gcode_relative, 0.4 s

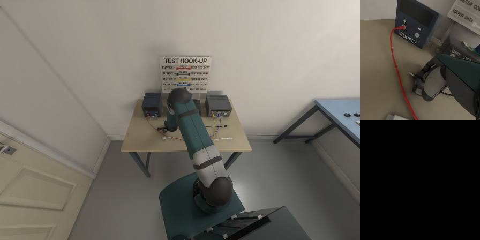R 627 64 -4, 9 28 -96, 95 -30 0, 0, tips 18 35 106, 18 56 108, 6 44 67. Base. Head -20 50. Camera 13 147 840, 61 -22 -76, -34 -94 0

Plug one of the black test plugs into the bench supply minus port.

G91 G1 X1.6 Y0.0 Z27.2 A0.7 B0.3 C-0.9 S0.0
M100 (middle) 0.1 0.1 -3.3
